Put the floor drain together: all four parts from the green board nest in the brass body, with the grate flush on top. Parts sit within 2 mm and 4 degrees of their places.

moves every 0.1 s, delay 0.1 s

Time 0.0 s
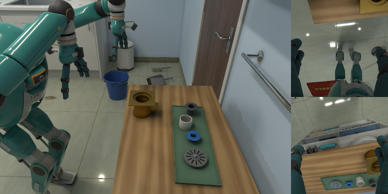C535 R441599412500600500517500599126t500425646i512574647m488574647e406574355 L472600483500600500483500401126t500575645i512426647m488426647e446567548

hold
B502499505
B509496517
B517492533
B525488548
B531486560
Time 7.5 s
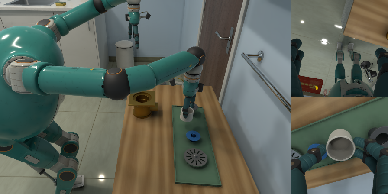C535 R545638424500600500534500594046t500469645i512532646m488532646e481584386 L487600521500600500523500403126t500575645i512426647m488426647e437567570

R494488504
R484481508500498500500
R474478513500497500500e494485487
R465477518500496501500
R459479521500496501500
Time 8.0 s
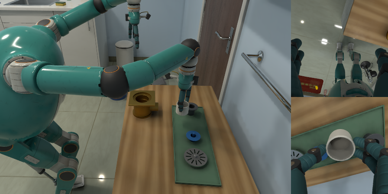C535 R539630428501600500532500595046t500469645i512532646m488532646e480580382 L487600521500600500523500403126t500575645i512426647m488426647e437567570

R456485523500496500500
R454491525500495500500
R454495526500495501500
R454498525500495501500e499495499
R457501523501495501500e500496501
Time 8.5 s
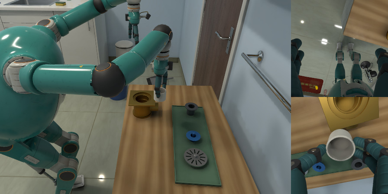C535 R512623442501600500523500597046t500469645i512532646m488532646e477575377 L487599521500600500523500403126t500575645i512426647m488426647e437567570

R463504521501495501500e502499503
R475508514e502501504
R488509507
R496506502
R499502500500500501500
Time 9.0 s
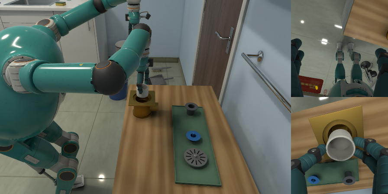C535 R498626449501600500517500598046t500469645i512532646m488532646e477575378 L487599521500600500523500403126t500575645i512426647m488426647e437567570

R500500500
hold
R500501500
R501506500
R501512500
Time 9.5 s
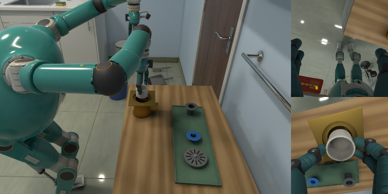C535 R498627449500600500517500598046t500469645i512532646m488532646e477576378 L487599521500600500523500403126t500575645i512426647m488426647e437567570

R501518499
R501520499
R500517499
R500512500t500504499i500497499m500496499
R500507500t500501500i500499500m500499500
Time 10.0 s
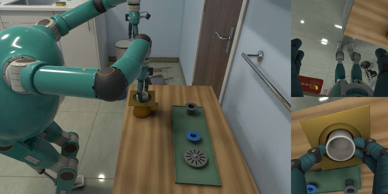C535 R498636449500600500517500598046t500469645i512531646m488532646e478580377 L487600521500600500523500403126t500575645i512426647m488426647e437567570

Rt500499500i500501500m500501500
Rt500498500i500502500m500502500
Rt500497500i500504500m500504500
hold
Ri500502500m500501500
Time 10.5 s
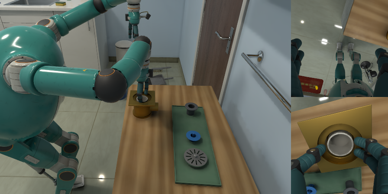C535 R498637449500600500517500598050t500467645i512534646m488534646e478581377 L487600521500600500523500403126t500575645i512426647m488426647e437567570

Rt500497500m500501500
hold
Rt500497500
R500500500t500497500
R500497500
R500494500t500497500
R500488500
